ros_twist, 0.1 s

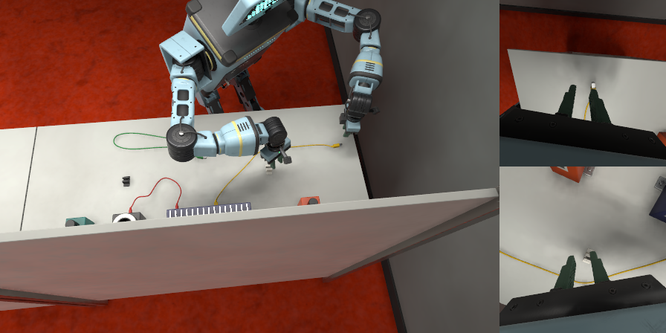R 498 -193 102, 18 0 -98, 0 -100 0, 28. L 574 132 81, 2 3 -100, 72 -70 -1, 26. Base. Camera 824 -659 1341, -28 28 -92, 66 75 3

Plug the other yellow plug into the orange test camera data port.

right_twist: {linear: {x: 0.000, y: 0.000, z: 0.000}, angular: {x: 0.00, y: 0.00, z: 0.00}}
right_gripper: {position: 0.028}
left_twist: {linear: {x: 0.081, y: -0.044, z: -0.088}, angular: {x: -0.13, y: 0.08, z: 0.86}}
left_gripper: {position: 0.026}
cmd_vel: {linear: {x: 0.000, y: 0.000}, angular: {z: 0.00}}
